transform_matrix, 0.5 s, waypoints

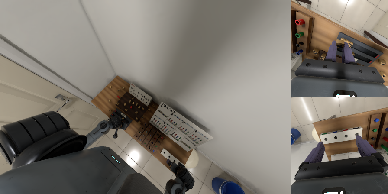R 159 -259 139, 0 0 -100, 0 100 0, 94. L 146 225 82, 2 -8 -100, -23 97 -8, 21. Base. Head 37 69. Camera 204 34 971, 29 22 -93, 60 -80 0
right matrix: -1.000 0.000 0.000 0.159 0.000 1.000 0.000 -0.259 0.000 0.000 -1.000 0.139; gripper: 0.094
left matrix: -0.974 -0.226 0.021 0.146 -0.227 0.971 -0.079 0.225 -0.003 -0.082 -0.997 0.082; gripper: 0.021
base: 0.000 0.000 0.000
head: 0.646 1.201

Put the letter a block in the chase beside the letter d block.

left matrix: -0.321 -0.936 0.142 0.145 -0.947 0.318 -0.046 0.279 -0.002 -0.149 -0.989 0.075; gripper: 0.012
head: 0.645 1.201
